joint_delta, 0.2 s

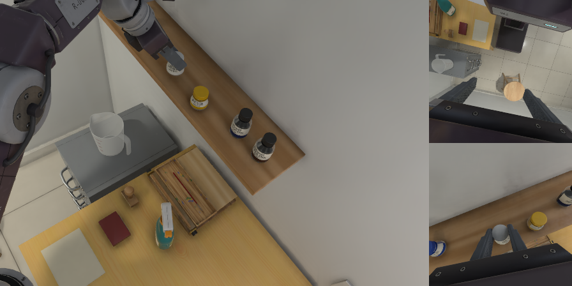R joints 54 42 52 -28 63 -126, 310 -718 476, -10 -57 -82, -98 17 0, 34. L joints -38 42 23 0 115 38, 400 -76 552, 0 0 -100, 0 100 0, 110. Torso joints 768. Camera -116 -376 981, 32 -45 -83, -62 -77 18

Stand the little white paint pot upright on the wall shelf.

R499501500499500501466 L500500501500500500500
